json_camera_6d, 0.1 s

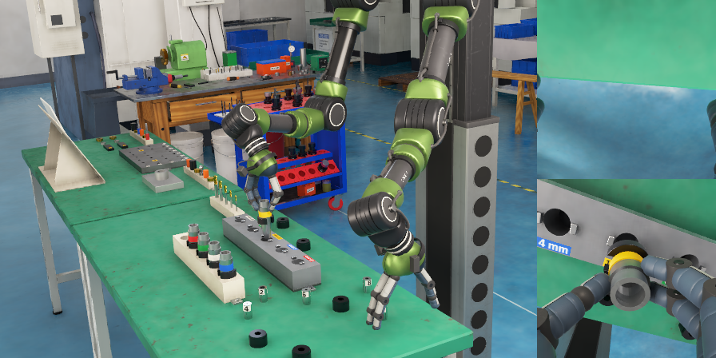R -10 70 1917, 6 95 30, -77 -15 62, 23, tips 0 -20 145, 12 20 146, -12 20 146. L 276 267 1447, 6 95 29, 90 -18 39, 126, tips 0 75 145, 12 -74 147, -12 -74 147. Base. Camera 781, -6 -95 -29
{"right": {"position": [-0.010, 0.070, 1.917], "rotation": [-0.639, 0.265, -0.722, -0.767, -0.150, 0.624], "gripper": 0.023, "thumb": [0.000, -0.020, 0.145], "index": [0.012, 0.020, 0.146], "middle": [-0.012, 0.020, 0.146]}, "left": {"position": [0.276, 0.267, 1.447], "rotation": [-0.426, -0.242, 0.872, 0.903, -0.181, 0.390], "gripper": 0.126, "thumb": [0.000, 0.075, 0.145], "index": [0.012, -0.074, 0.147], "middle": [-0.012, -0.074, 0.147]}, "base": [0.000, 0.000, 0.000]}

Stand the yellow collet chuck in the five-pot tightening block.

{"right": {"position": [-0.009, 0.069, 1.915], "rotation": [-0.698, 0.252, -0.671, -0.715, -0.194, 0.672], "gripper": 0.008, "thumb": [0.000, -0.007, 0.140], "index": [0.012, 0.007, 0.142], "middle": [-0.012, 0.008, 0.142]}, "left": {"position": [0.276, 0.267, 1.447], "rotation": [-0.425, -0.241, 0.872, 0.903, -0.181, 0.390], "gripper": 0.126, "thumb": [0.000, 0.075, 0.145], "index": [0.012, -0.074, 0.147], "middle": [-0.012, -0.074, 0.147]}, "base": [0.000, 0.000, 0.000]}
